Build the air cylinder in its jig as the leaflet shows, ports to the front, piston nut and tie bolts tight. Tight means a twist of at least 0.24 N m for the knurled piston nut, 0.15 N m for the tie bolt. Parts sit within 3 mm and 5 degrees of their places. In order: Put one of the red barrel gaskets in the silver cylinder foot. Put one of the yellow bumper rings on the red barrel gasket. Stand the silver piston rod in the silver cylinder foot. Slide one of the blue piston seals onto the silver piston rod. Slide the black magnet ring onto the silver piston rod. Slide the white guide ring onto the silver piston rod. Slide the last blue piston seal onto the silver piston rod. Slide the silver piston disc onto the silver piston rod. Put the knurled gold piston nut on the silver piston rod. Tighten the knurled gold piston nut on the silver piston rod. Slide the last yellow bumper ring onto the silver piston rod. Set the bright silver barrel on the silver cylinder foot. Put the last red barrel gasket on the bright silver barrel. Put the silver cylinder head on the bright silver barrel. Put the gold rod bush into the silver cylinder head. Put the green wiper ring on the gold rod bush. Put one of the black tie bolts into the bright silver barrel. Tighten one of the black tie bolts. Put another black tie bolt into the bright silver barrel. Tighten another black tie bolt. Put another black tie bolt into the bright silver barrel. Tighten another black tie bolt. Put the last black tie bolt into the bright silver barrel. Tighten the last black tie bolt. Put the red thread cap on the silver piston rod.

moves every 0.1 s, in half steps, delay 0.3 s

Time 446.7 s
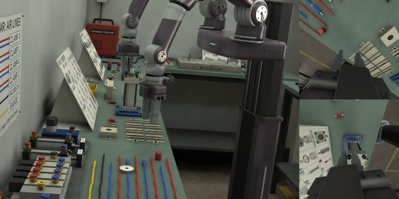C513 R480596768500600501589499546017e513478781 L509614649500600500442500582039e539497670

R498498496498398499500
R499498494499400502500
R502498494499410502500
R501498498500444500500
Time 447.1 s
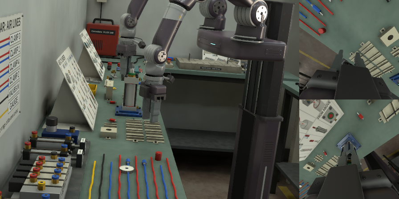C513 R478596767500600500529500596017e513479781 L509614649500600500442500582039e539497670

R501498503500486500483
R501498506500544500500
R503498509500592500500
R504498512500612500500
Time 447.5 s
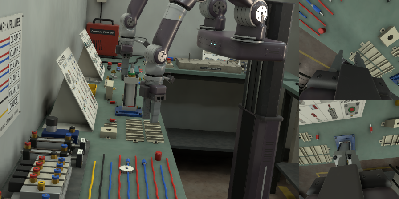C513 R478596766500600500486500599017e513479780 L509614649500600500442500582039e539497670

R506498513500614500500
R508498513500614500500
R511498509500614500500
R512498508500612500500
